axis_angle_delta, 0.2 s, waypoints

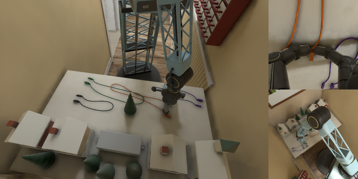R 648 -36 4, -3 7 -100, -84 54 6, 5, tips 0 -18 157, 30 123 158, 0 10 160, -30 123 158. Base. Camera 923 -321 676, -52 15 -84, 24 97 2

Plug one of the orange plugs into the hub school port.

position: 0.0 0.0 0.0; gripper: 0.0; thumb: 0.0 0.7 -0.3; index: 0.0 -0.8 0.6; middle: 0.0 -1.1 -0.6; ring: 0.0 -0.8 0.6
base: 0.0 0.0 0.0
